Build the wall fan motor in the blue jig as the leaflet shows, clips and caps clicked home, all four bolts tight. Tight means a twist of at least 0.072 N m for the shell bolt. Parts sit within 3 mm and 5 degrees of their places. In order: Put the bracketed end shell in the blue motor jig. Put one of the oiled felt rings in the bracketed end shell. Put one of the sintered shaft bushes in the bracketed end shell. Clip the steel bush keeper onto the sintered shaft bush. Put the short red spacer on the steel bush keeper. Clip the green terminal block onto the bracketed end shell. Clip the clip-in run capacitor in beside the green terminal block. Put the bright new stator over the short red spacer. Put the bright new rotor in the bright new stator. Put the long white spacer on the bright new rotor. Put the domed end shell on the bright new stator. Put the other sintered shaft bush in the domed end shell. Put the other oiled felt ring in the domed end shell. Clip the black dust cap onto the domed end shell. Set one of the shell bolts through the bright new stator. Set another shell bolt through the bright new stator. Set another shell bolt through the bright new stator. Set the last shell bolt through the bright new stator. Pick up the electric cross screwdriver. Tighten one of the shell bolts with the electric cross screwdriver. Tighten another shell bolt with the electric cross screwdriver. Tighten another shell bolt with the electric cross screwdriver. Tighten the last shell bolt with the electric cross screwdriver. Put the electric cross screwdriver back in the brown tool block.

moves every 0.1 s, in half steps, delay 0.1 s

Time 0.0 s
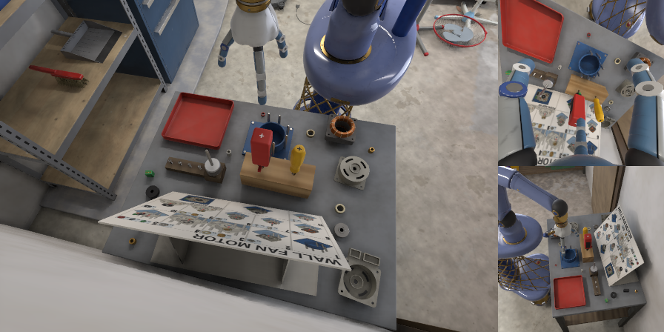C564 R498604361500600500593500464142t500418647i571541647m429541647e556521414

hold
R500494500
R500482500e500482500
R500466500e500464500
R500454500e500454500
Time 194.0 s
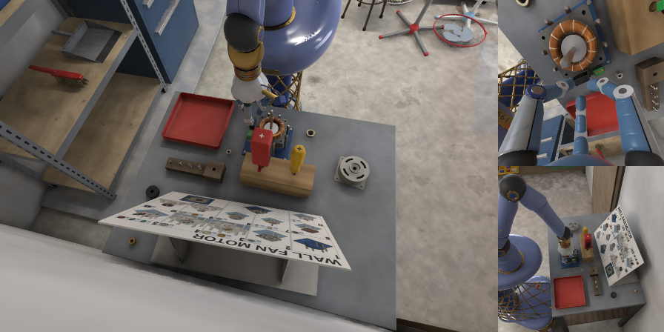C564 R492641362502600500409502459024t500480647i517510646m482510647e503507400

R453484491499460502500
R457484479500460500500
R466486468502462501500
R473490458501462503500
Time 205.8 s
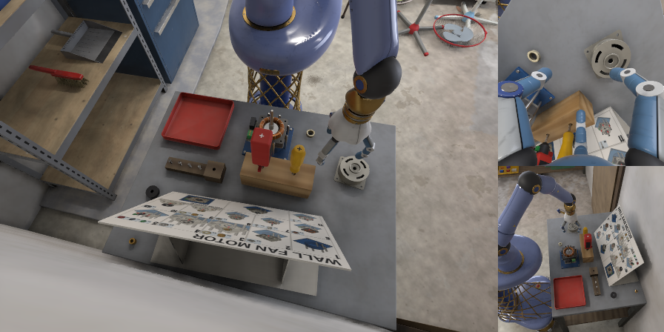C564 R554649332499600501519501402097t500443646i549528646m451528646e530527379

R556538473498490499500
R529534485
R511520495
hold
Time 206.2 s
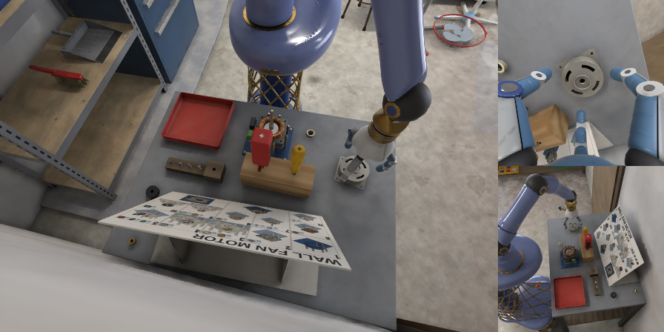C564 R564656327499600501525501403097t500443646i549528646m451528647e535535375

R500500500
hold
hold
R498514499
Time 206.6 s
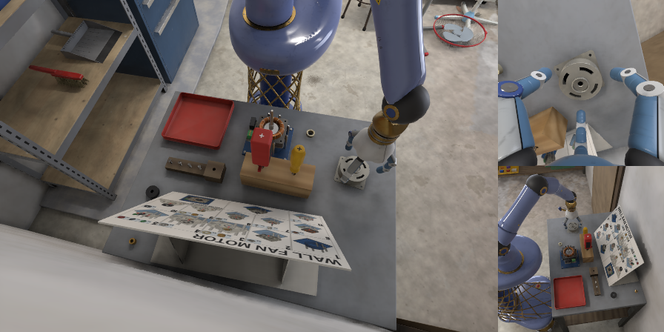C564 R564657327500600500525500403097t500443646i549528646m451528647e535534375

R498528499498498499500
R501534498
R500528500
R500516500
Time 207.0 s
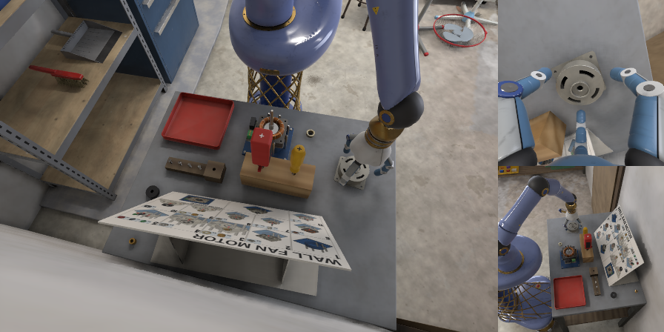C564 R564662327500600500526500403098t500443646i549528646m451528647e536538372

R499508502
hold
R500500500
Rt500503500i497498500m502499500
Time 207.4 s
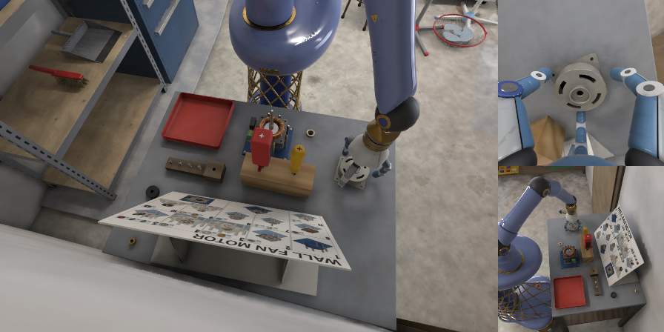C564 R564664327500600500526499403097t500443646i549528646m451528647e536539372

Rt500505500i495497500m504497500
Rm504497500
Ri495497500m504497500
Rt500503500i495497500m505498500
Rt500505500m505498500
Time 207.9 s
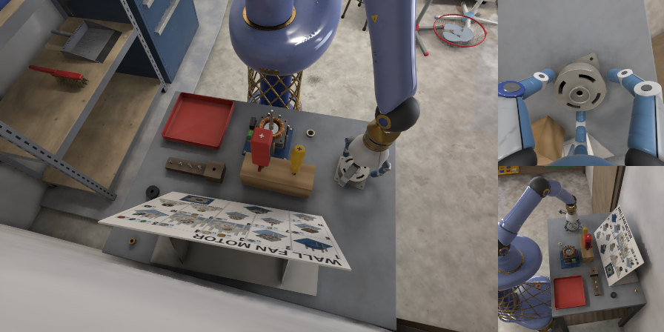C564 R564664327500600500526500403086t500448646i543525646m455525647e536539372

Ri496497500m505498500
Rt500505500i496497500m504497500
Rt500505500i496498500m504497500
Rt500500501i496498500m500499500
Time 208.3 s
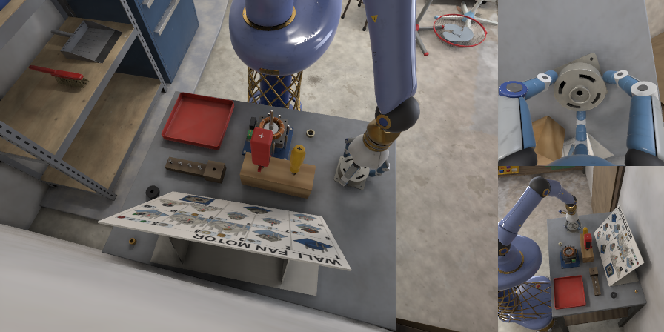C564 R564664327500600500526500403077t500452646i539522646m460523647e536539372

Rt500503500i495498500m505497500
Rt500510498i487493497m513492497
Rt500518496i480488494m522488494
Rt500518497i479488494m522487494
Rt500517497i480488494
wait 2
R500488500
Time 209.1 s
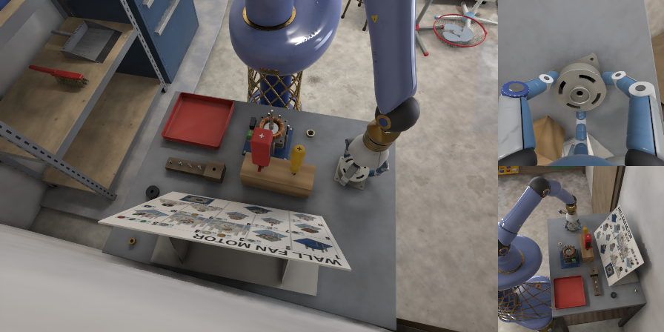C564 R564664327500600500526500403072t500455646i537521646m462522646e536539372

R500478500
R499478502
R500482500
R500488500
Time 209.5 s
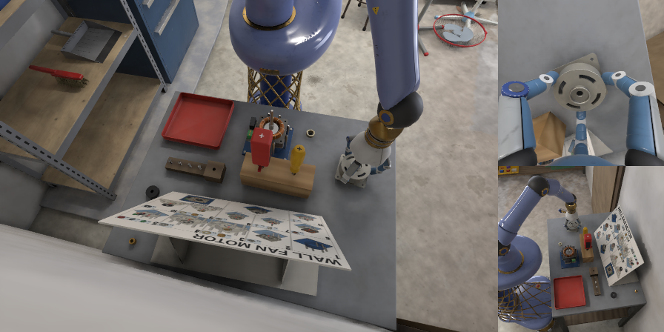C564 R564660327500600499526499403072t500455646i537521646m462522646e535536374

R500494500
hold
hold
hold
R489480505
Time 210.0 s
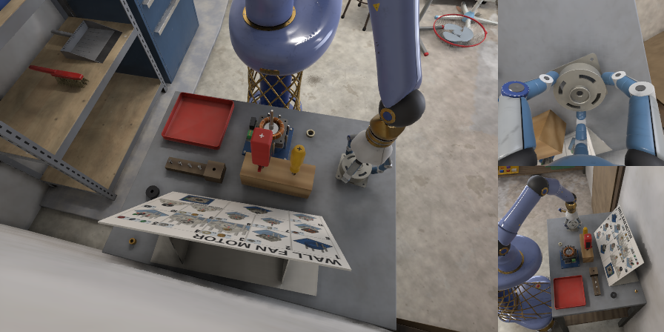C564 R564659327500600500526499403072t500455646i537521646m462522646e535536374

R475460512500498500500
R454444522500496500500
R438438529501496498500
R426434532503494499500
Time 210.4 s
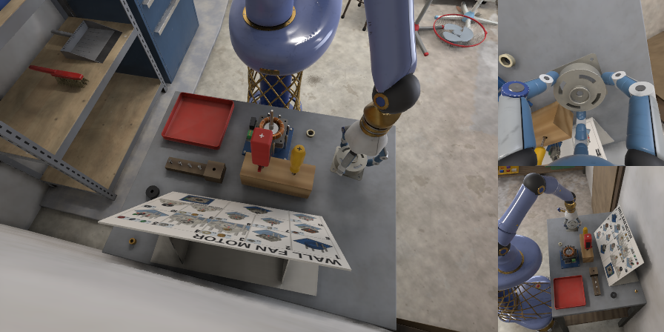C564 R556649331501600499528499404072t500455646i537521646m462522646e528526379

R422434535502492501500
R421436536502492501500
R422436537502492501500
R420436538502492501500
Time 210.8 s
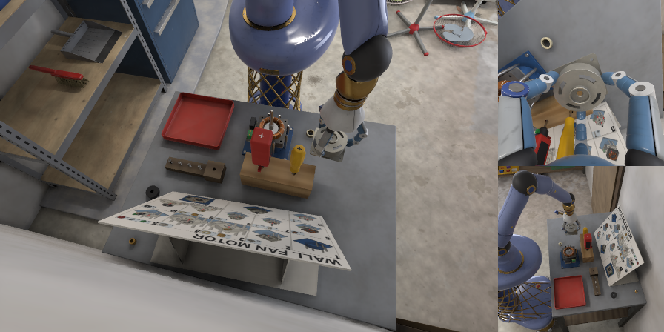C564 R542637338501600499533499405072t500455646i537521646m462522646e520516387

R420436538502492501500
R418438537502494501500
R417442539502494501500
R413456541502494501500
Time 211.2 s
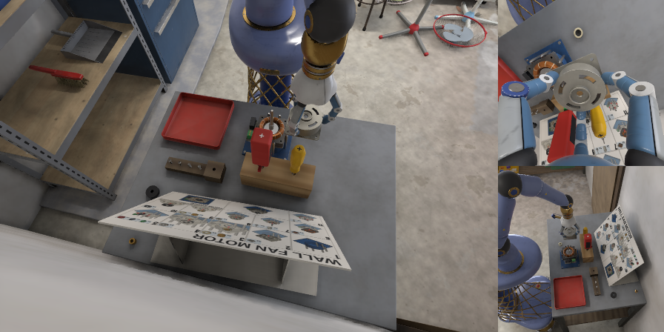C564 R523623347501600499538499408072t500455646i537521646m462522646e508504405

R413474541
R431512531502498501500
R453542520
R477548509
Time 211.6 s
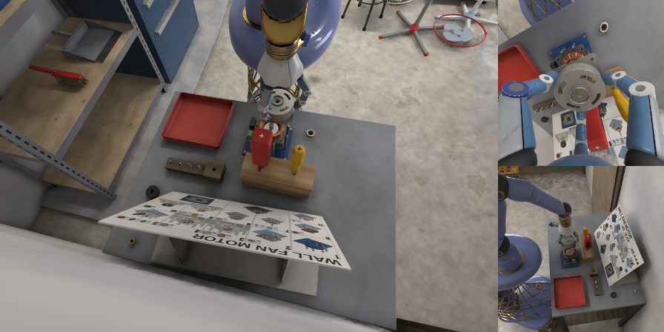C564 R509624353501600500540499408072t500455646i537521646m462522646e504502410

R493532503502500501500
R501514503
R500504500
R500500500
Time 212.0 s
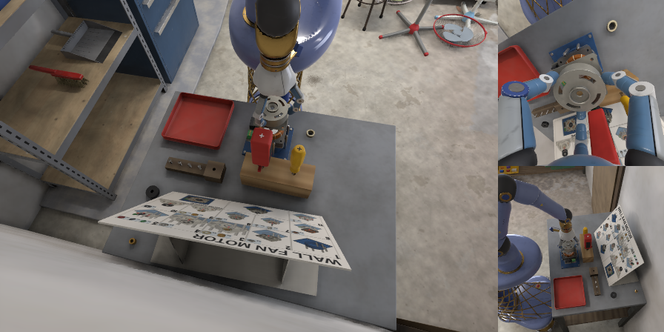C564 R508629354501600500540500408072t500455646i537521646m462522646e504504406

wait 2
R500500500
R501504503
R501512503500498500500i480487494m521486494
R500522500
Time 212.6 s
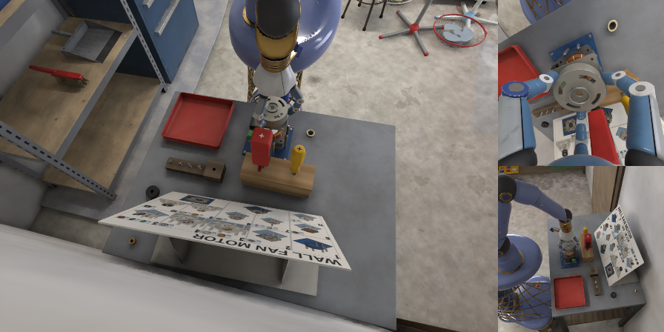C564 R508630354501600500540500408072t500455646i537521646m462522646e504504406

R500532500
R499538502
R499538502
R500538500
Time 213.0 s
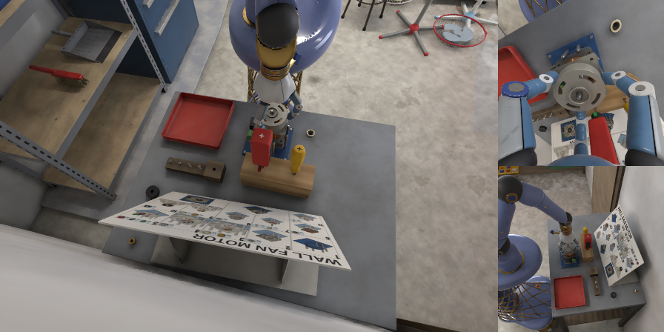C564 R508636354501600501541500409072t500454646i537521646m462522646e503506401

R500534500
R500528500
R502522501
R504516501
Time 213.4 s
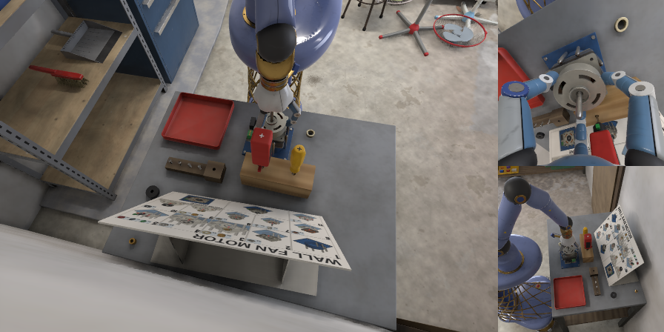C564 R508643354501600500541500409072t500454646i537521646m462522646e503510395

R503508499
Rt500518496i482488495
hold
hold
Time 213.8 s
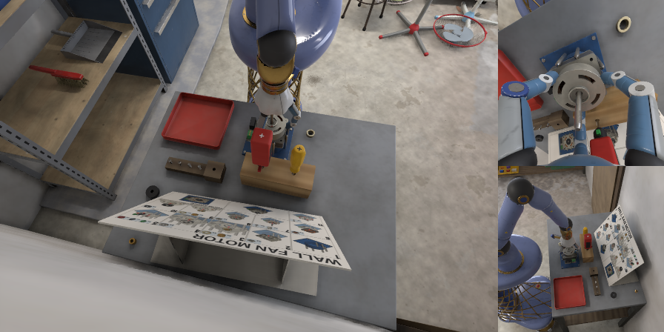C564 R508645354501600500541500409072t500454646i536520646m461521646e503511393

hold
R503500499t500509499i490494498m511493498
Rt500500501i499500500m501500500
Rt500499500i501500500m499501500
Rt500499500i501501500m499501500
R500500500t500499499i502501500m499501500
Rt500498500i503502500m498501500
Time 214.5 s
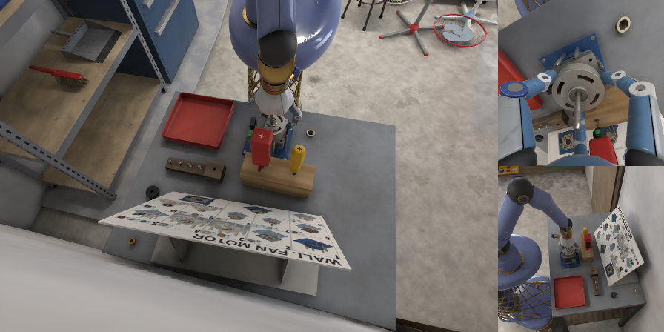C564 R508645354501600500541500409077t500451647i538521646m459523646e503511393

Rt500493500i509506500m494504500
hold
Rt500497500m496503500
Rt500501500
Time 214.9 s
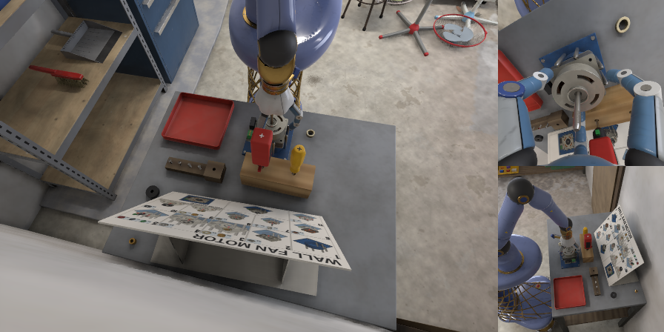C564 R508645354501600500541500409091t500445647i545526646m454526646e503511393

R500492500
R500480500
R499472502
R499474502
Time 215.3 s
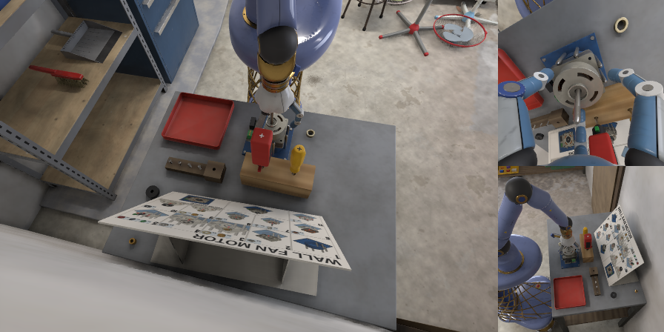C564 R508642354501600500541500409091t500446647i546527646m453526646e503509396

R500482500
R500490500
hold
hold
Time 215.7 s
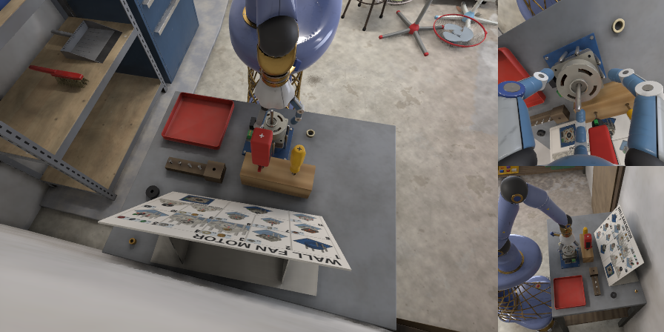C564 R508639354501600500541500409091t500446647i546527646m453526646e503508398

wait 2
R486488493
R468478483
R443480474
R423488464
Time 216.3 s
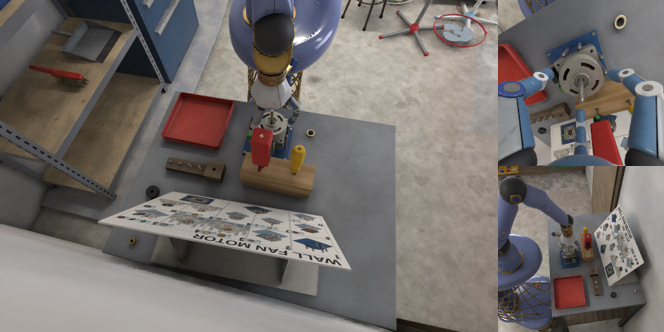C564 R505637353501600500541500409091t500446647i546527646m453526646e502507399

R409496459
R404498460
R401498468
R398500476
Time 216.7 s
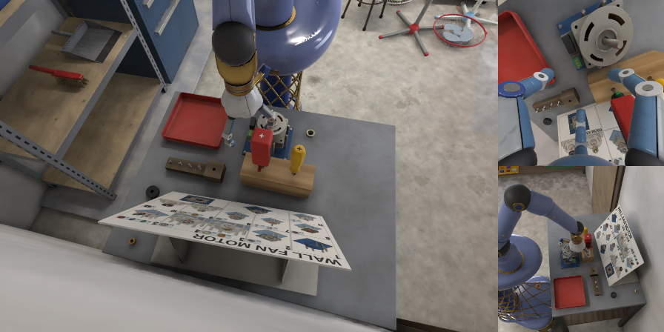C564 R487636345501600501541500409091t500446647i546527646m453526646e493510396

R397500485
R397500492
R397500504
R398502509
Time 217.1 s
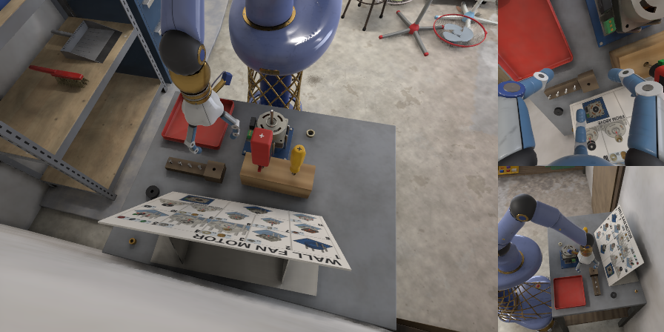C564 R466636341502600501541500409091t500446647i546527646m453526646e483514395

R403504513
R413510512499502502500
R437514509
R465518506499500502500
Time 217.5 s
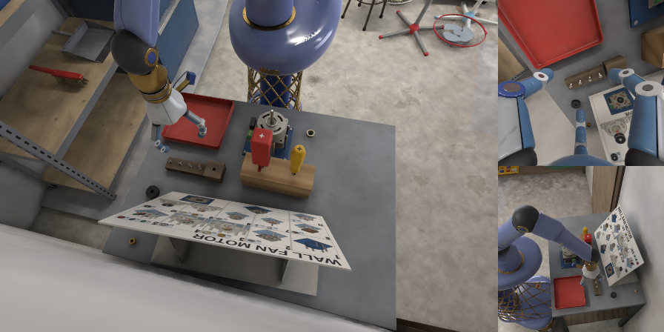C564 R444637344501600500540500408091t500446647i546527646m453526646e472519396

R487512501
R497506501
hold
R500500500
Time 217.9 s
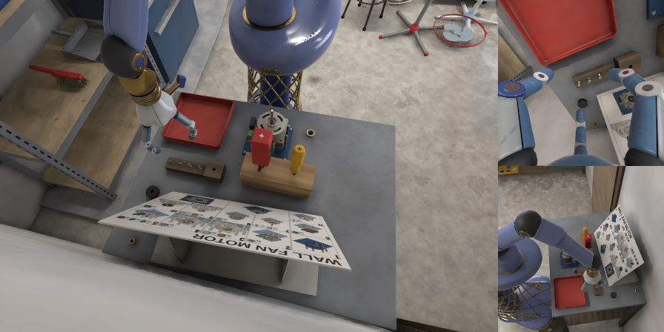C564 R441640344501600500541499409091t500446647i546527646m453526646e470520395

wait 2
B502500500
B509502500
B519504500
B528505500
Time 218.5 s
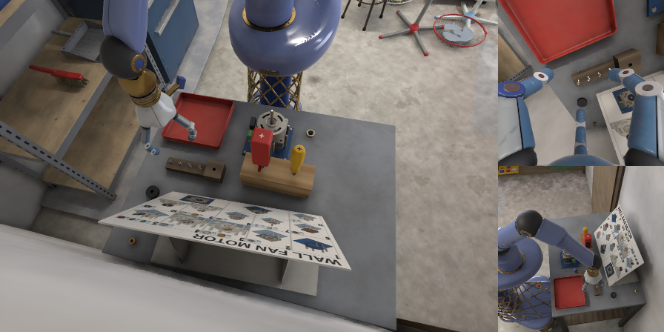C564 R441639341501600499541499409091t500446647i546527646m453526646e470520391

B533506500
B535507500
B535507500
B531506500
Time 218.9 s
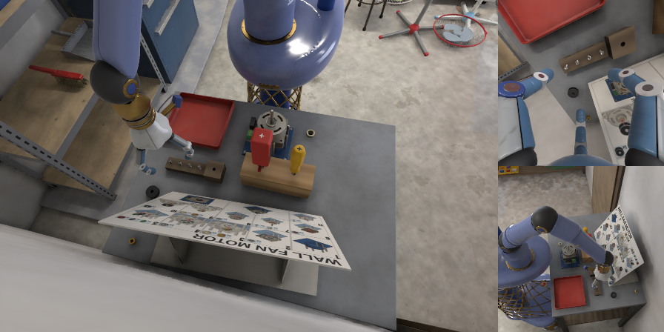C564 R440640326501600500541499409091t500446647i546527646m453526646e470520377

B523504500
B513503500
hold
hold
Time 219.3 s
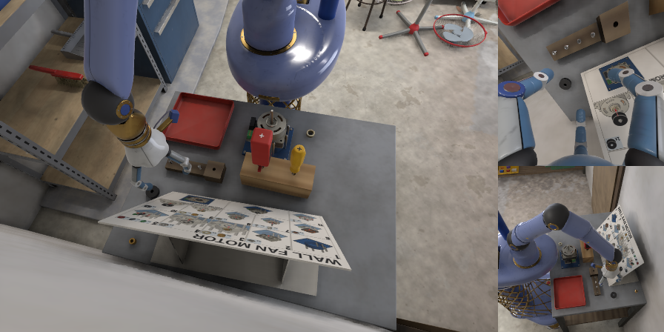C564 R440640319501600500541500409091t500446647i546527646m453526646e469520370

hold
hold
hold
hold
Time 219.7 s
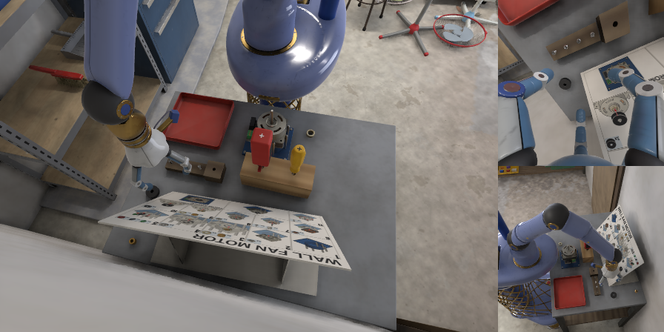C564 R440640319501600500541499409091t500446647i546527646m453526646e469520370

R490504493500494500500t500503500i497498500m503499500
R478510486500486500500t500508500i492496500m508496500
R467514478500478500500t500512500i489494500m511494500
R462516475499470502500t500512500i489494500m511494500
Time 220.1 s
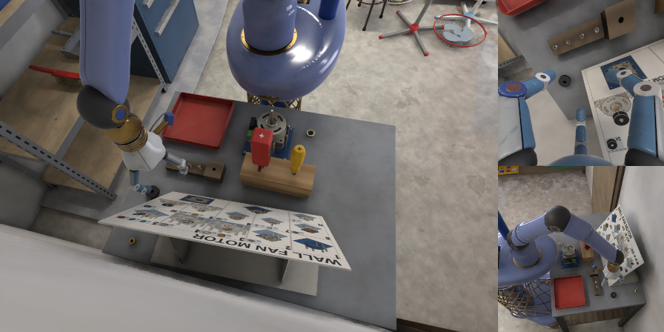C564 R436641317501600500549499413077t500453647i540523646m460523647e466523369

R463516473499466502500t500512500i490494500m510494500
R466516472499464502500t500512500i490494500m510494500
R469516475499464502500t500512500i490494500m510494500
R472514474499464502500t500513500i490494500m510494500
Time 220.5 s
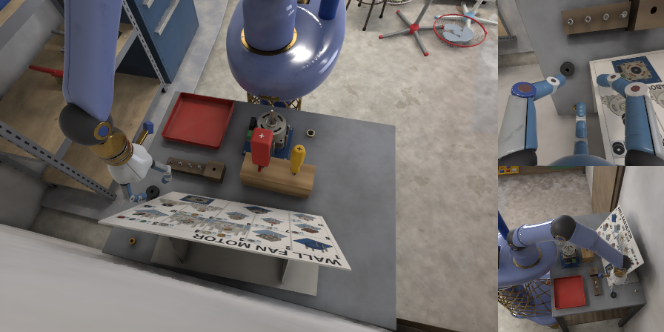C564 R429645311501600500570499428048t500469647i528516646m472516647e460531366

R472512474499464502500t500506500i491494500m510494500
R474512473496462502500t500506500i496498500m505497500
R477514473499462502500i496498500m504498500
R479514474499464502500t500507498i494497498m506496497
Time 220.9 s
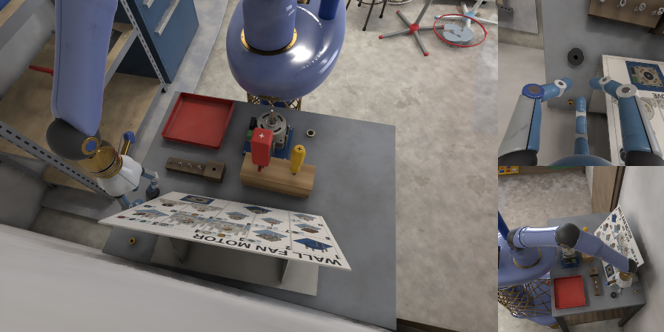C564 R424647306500600499585499447030t500477647i520512646m480511647e456536365

R480514472499464502500t500501500i499499500m502499500
R481512471498464503500i500500501
R483514467499464502500
R486514467499462502500
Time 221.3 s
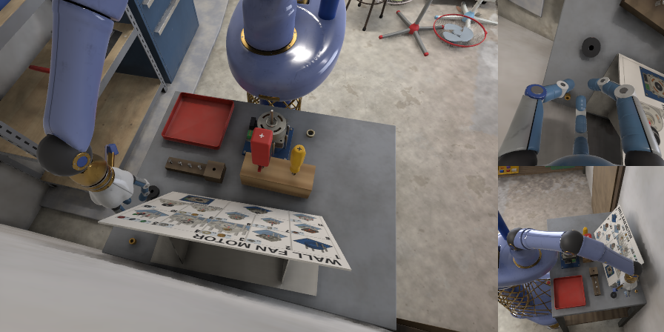C564 R419651299500600499597500474026t500479647i518511647m482510647e452546361

R487514465499462502500
R491514463499464502500
R492516458498464503500
R493518457498464503500
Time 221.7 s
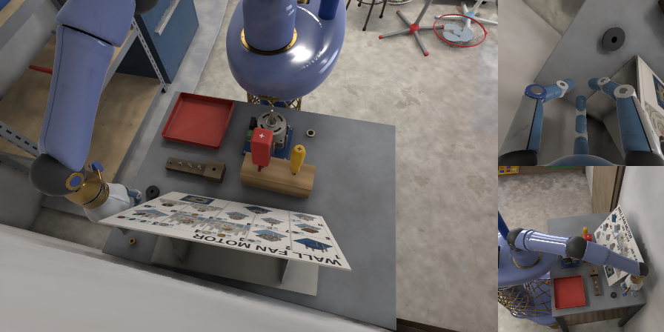C564 R417654291499600498600501502026t500479647i519511647m482510647e451555357

R492522454499464502500
R492526454499468502500
R494528465499478502500
R498526477499490502500
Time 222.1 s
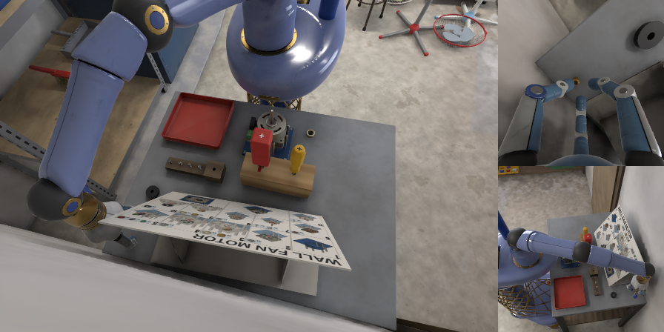C564 R415659282499600498597501524026t500479647i519511647m482510647e453569351

R498516489499496502500
hold
R500502500
hold
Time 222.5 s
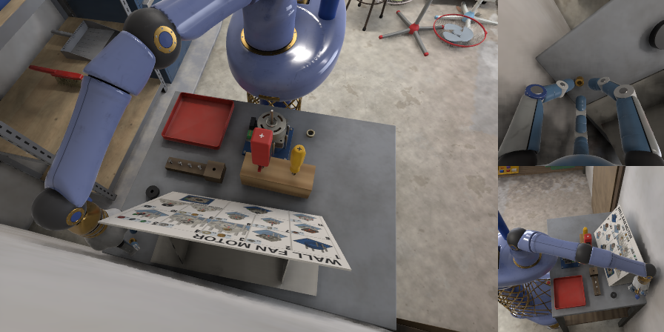C564 R415661281499600498597502526026t500479647i519511647m482510647e453573350

hold
hold
R498510499
R498520499
R498524499
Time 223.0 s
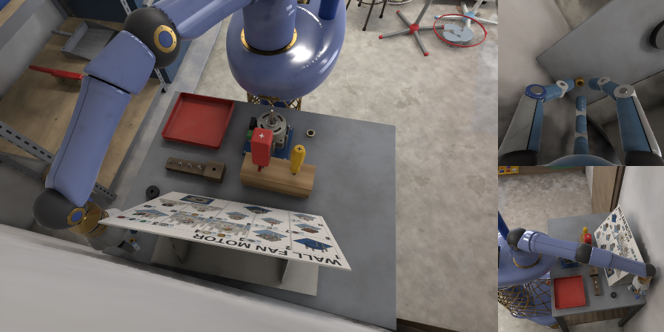C564 R415662281499600497597502526026t500479647i519511647m482510647e453574350

R500518500
R500510500
R500504500
hold
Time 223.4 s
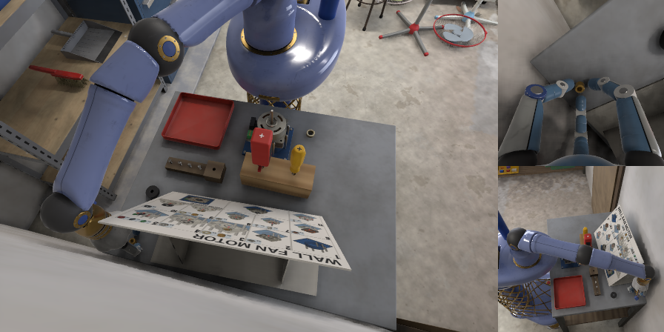C564 R415666281499600498597502526026t500479647i519511647m482510647e454577349

Rt500503500i497498500m503499500
Rt500505500i495497500m505498500
Rt500506500i495497500m505497500
Rt500506500i494497500m505497500
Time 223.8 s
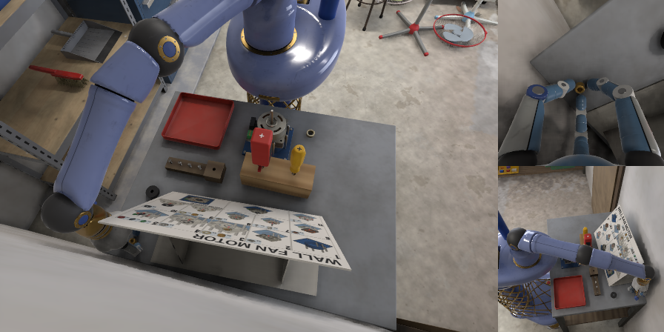C564 R415666281499600497597502526019t500483647i515509647m485509647e454577349

Rt500506500i494497500m505497500
Rt500503500i494497500m505497500
Rt500503498i495497497m504497497
Rt500504497m505497496
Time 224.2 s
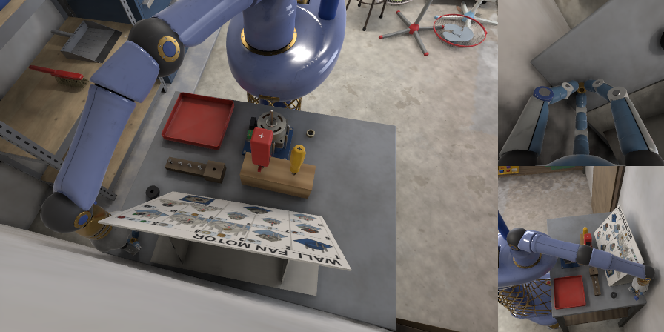C564 R415666281499600497597502526012t500487648i512507649m488507648e454577349

Ri495497496
hold
Rm504498498
hold
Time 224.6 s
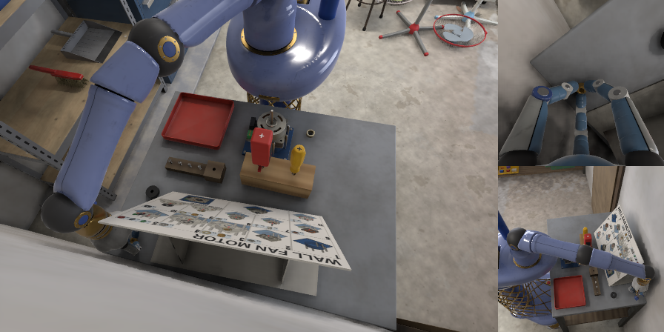C564 R415666281499600497597502526011t500487647i512507647m488507646e454577349

hold
R500490500
R500480500
R499478502
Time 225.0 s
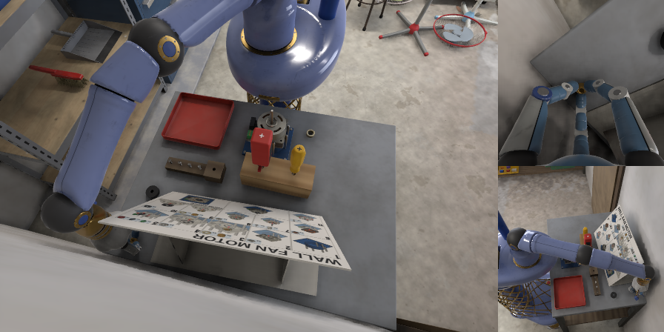C564 R415665281499600497597502526012t500487647i512507647m488507646e454576350

R501482503
R502488501
hold
hold
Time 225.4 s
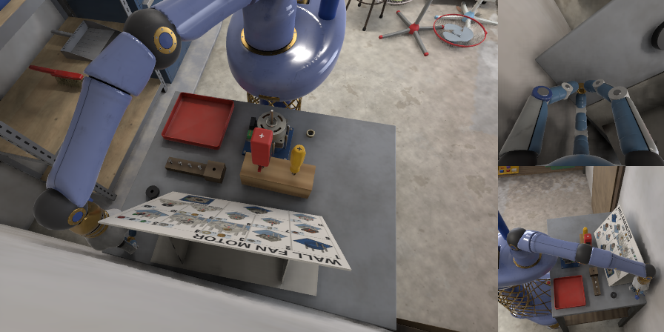C564 R415662281499600497597502526012t500487647i512507647m488507646e453573350

hold
hold
R501488513
R503474528
R507454550
